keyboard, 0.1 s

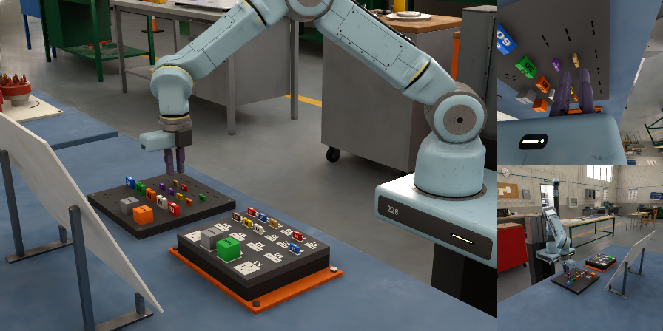R -164 476 1283, 0 100 -2, 82 1 58, 14. Base. Camera 537, -1 35 94, 100 2 0

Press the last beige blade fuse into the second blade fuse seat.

> a1 f2 w1
